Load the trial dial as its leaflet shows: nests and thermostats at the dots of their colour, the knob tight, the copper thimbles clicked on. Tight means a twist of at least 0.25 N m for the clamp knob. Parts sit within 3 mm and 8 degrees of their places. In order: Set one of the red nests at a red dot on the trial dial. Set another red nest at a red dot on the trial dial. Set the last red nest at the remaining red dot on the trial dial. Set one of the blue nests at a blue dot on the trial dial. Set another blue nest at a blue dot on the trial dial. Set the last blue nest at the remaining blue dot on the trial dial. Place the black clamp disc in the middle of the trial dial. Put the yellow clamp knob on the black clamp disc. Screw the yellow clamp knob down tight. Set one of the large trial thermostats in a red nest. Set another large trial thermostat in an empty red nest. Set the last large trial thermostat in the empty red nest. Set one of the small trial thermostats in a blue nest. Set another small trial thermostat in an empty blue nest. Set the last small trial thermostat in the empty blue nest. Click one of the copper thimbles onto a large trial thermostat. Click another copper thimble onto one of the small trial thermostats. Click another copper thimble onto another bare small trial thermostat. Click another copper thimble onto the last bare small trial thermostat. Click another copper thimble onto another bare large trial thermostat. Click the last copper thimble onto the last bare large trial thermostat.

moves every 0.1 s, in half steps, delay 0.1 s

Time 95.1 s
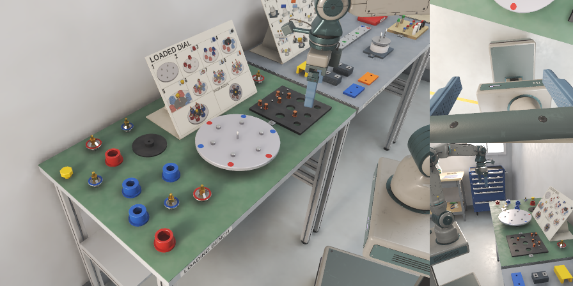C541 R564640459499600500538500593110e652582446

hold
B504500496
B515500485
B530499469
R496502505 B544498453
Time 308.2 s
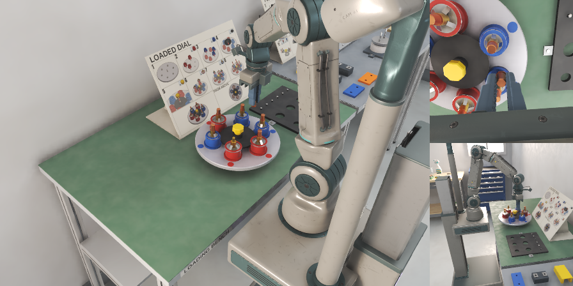C541 R532686511500600501566499575012e557584439

R440488375
R443494383
R450498395
R462504422
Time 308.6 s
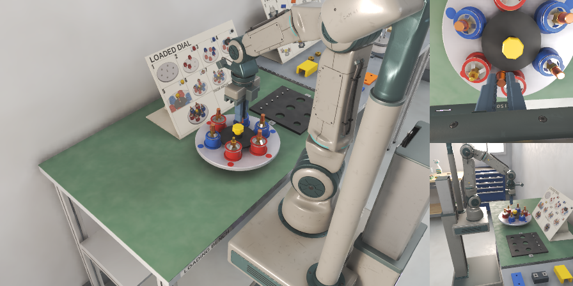C541 R520685488500600501566500575012e570583429

R475508447
R487506475
hold
hold
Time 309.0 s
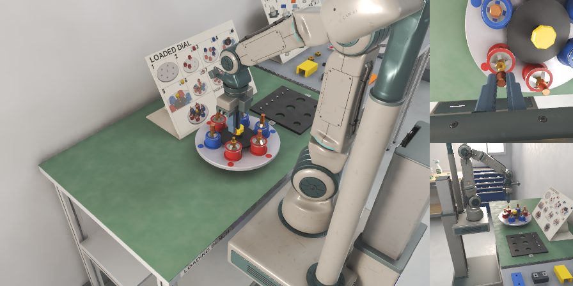C541 R517686481500600500566500575012e571583428

hold
R499504502
R497508501
R497510501
R499510502
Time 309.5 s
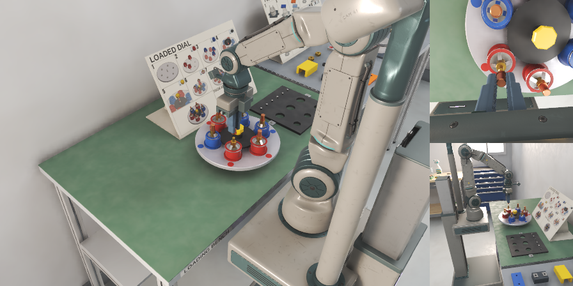C541 R516687481500600500566500575012e570583429

R500510500
R500510500
R500510500
R500512500
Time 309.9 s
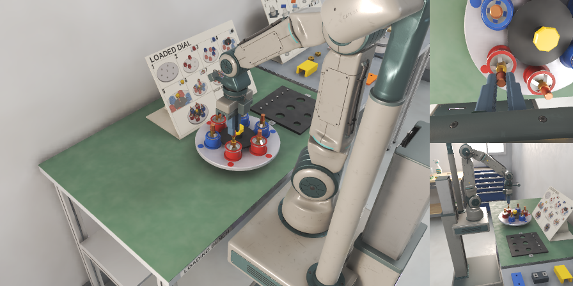C541 R516689481500600500566500575012e569582429

R500512500
R500510500
R500510500
R500512500
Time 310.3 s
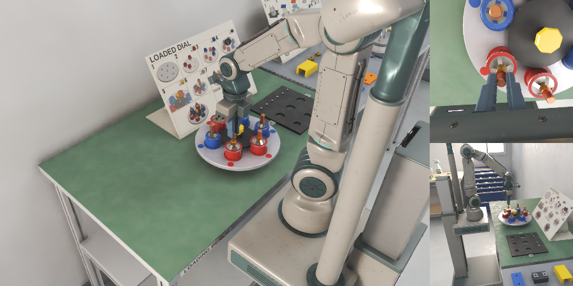C541 R516691481500600500566500575012e567582430

R500514500
R500510500
R500510500
R500510500
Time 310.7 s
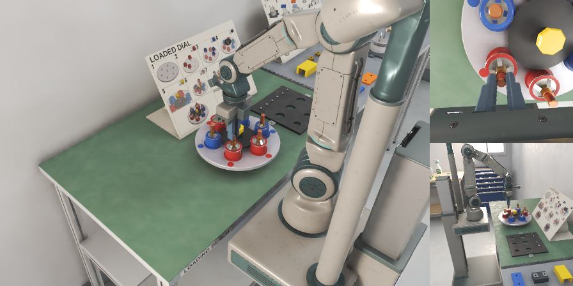C541 R516694481500600500566500575012e565583431

R500510500
R500514500
R500516500
hold
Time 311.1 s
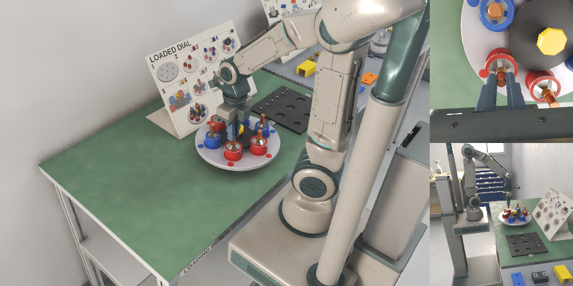C541 R516694481500600500566500575012e565582431

hold
R499510502501500498510
R499504502
R500500500500500500500
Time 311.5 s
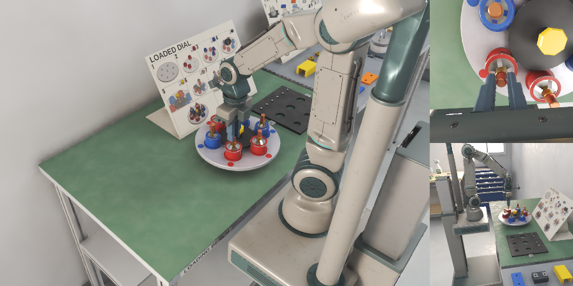C541 R516695481500600500566500575022e564583431

hold
hold
hold
hold
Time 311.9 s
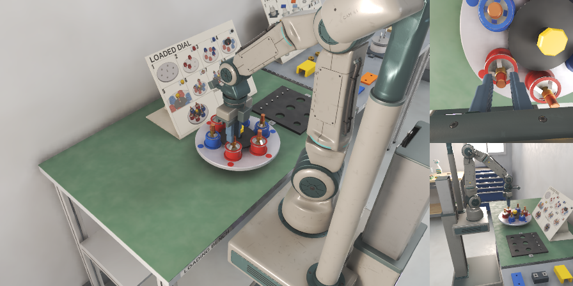C541 R516695481500600500566500575022e565583431

hold
R500478500
R504456502500500500540
R520428504500500500540
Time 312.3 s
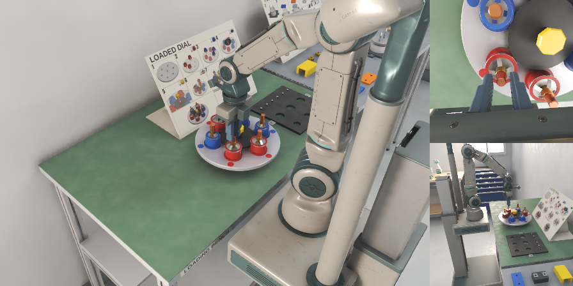C541 R516691481500600500566500575024e568582429

R537412510500500500540
R557404514500500500540
R569408517500500500540e580512468
R570422516500500500516
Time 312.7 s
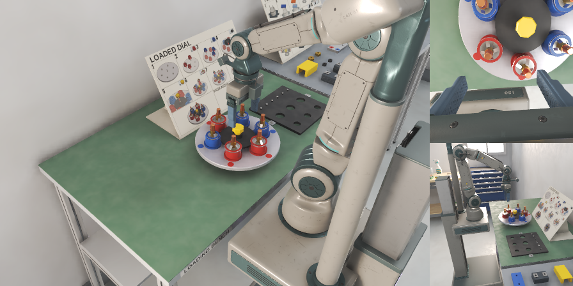C541 R527672483499600500566500575104e584584422

R565438516
R552462512499500497500
R534482508
R517496505
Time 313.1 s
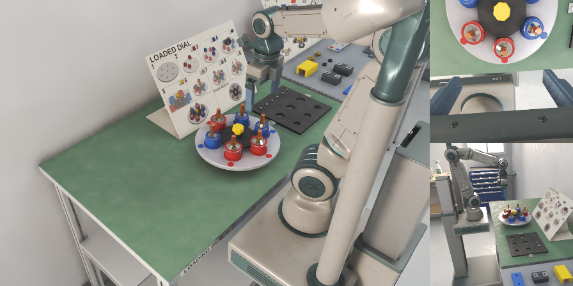C541 R538663486500600500566500575110e592586418

hold
hold
hold
hold
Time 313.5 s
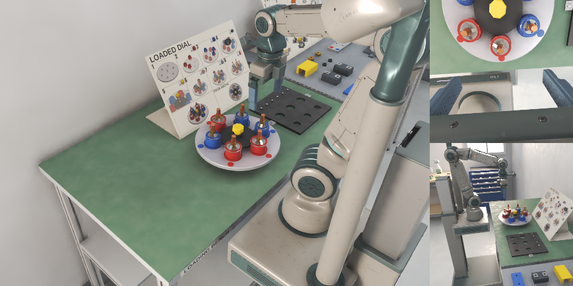C541 R539663486500600500566500575110e592586418

hold
hold
hold
hold
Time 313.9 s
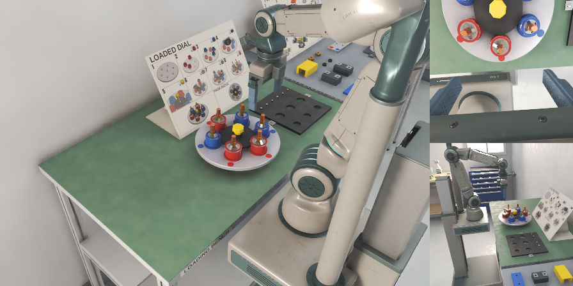C541 R539663486500600500566500575110e592586418

hold
hold
hold
hold
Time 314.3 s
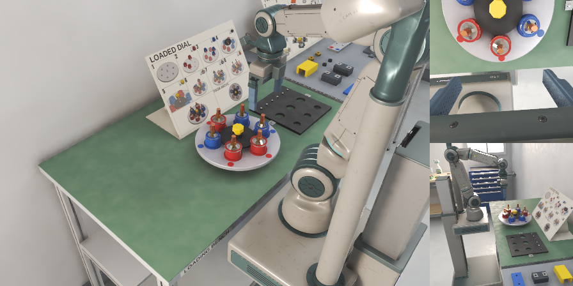C541 R539663486500600500566500575110e592586418

done
